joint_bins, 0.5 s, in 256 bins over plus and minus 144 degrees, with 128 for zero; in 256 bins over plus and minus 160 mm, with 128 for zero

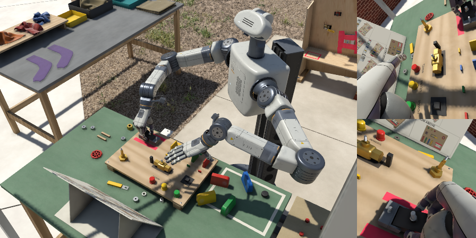R joints 69 30 -74 92 71 -59 26, 574 -6 910, -19 16 -97, 78 62 -5, 17, tips 14 25 124, 15 68 125, 7 45 63, -10 43 56, -22 42 51. L joints 38 83 -31 132 74 -66 28, 443 299 1007, 0 0 -100, -94 35 0, 96, tips 17 31 114, 27 -143 97, 4 -154 102, -18 -145 97, -38 -123 85. Torso joints 680. Base. Camera 715 1161 2013, -19 -73 -65, -96 27 -3

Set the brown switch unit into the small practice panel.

128 128 128 128 126 128 131 6 128 128 128 128 128 128 128 128 128 128 128 128 128 128 128 128 128 128 128 128 128 128 255 128 128 128 128 128 128 128 128 128 128 128 128 128 128 128 128 128 128 128
